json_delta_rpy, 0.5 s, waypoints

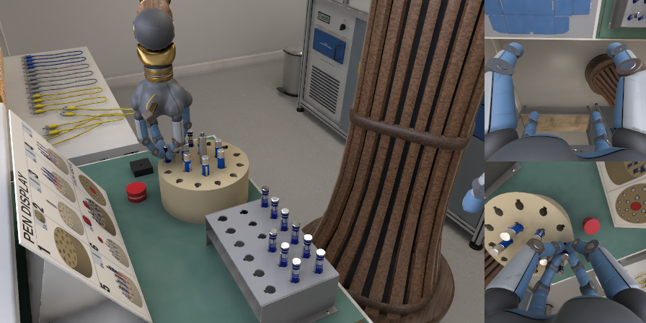R 573 -435 942, 0 0 -100, -32 -95 0, 12, tips 0 -15 178, 14 0 179, 0 16 178, -17 -1 178. L 701 293 1149, 0 0 -100, 20 -98 0, 195, tips 0 110 179, 110 0 179, 0 -110 179, -110 0 179. Camera 1229 142 1482, -72 -41 -56, -50 87 1

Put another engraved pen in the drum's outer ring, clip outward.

{"right": {"position": {"x": 3.0, "y": 8.4, "z": 47.1}, "rotation": {"roll": 0.1, "pitch": 0.1, "yaw": 0.0}, "grip": 0.11, "thumb": {"thumb_x": 0.0, "thumb_y": -5.7, "thumb_z": 0.9}, "index": {"index_x": 7.0, "index_y": 0.0, "index_z": -0.2}, "middle": {"middle_x": 0.0, "middle_y": 5.3, "middle_z": 0.8}, "ring": {"ring_x": -4.3, "ring_y": 0.0, "ring_z": -0.1}}, "left": {"position": {"x": -0.1, "y": -0.4, "z": 0.1}}}
